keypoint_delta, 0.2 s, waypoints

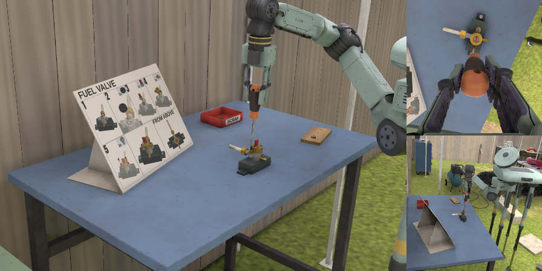R 165 394 1390, 0 100 0, 89 0 -45, 32. Base. Camera 631, 1 35 94, 100 -3 0

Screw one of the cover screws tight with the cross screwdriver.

R500499500528500486472500514 B500500500
